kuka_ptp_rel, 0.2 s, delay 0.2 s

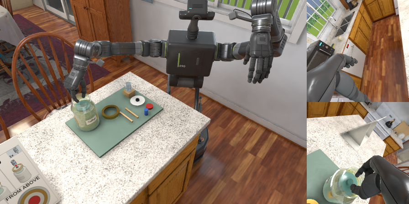R joints 118 62 -81 72 -109 87 -150, 571 -507 188, 0 0 -100, 91 -41 0, 12, tips 16 27 124, 15 64 126, 7 45 63, -10 43 56, -22 42 51. L joints 134 27 -72 64 -98 106 -145, 543 188 377, 0 0 -100, -100 0 0, 96, tips 15 12 123, 21 -106 124, 4 -106 125, -13 -107 122, -28 -104 102. Torso joints 207. Base. Camera 1244 -86 832, -73 -9 -68, -12 99 0

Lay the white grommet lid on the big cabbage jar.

R: PTP_REL {A1 0.60, A2 0.78, A3 0.41, A4 3.45, A5 0.26, A6 1.89, A7 2.26}
R: GRIP(11.2)
R: SET_middle({middle_x 0.0, middle_y 0.3, middle_z 1.6})
R: SET_ring({ring_x 0.0, ring_y -0.4, ring_z 2.5})
R: SET_little({little_x 1.0, little_y -1.5, little_z 3.6})
L: PTP_REL {A1 0.00, A2 -0.06, A3 -0.02, A4 -0.07, A5 -0.02, A6 -0.02, A7 -0.02}
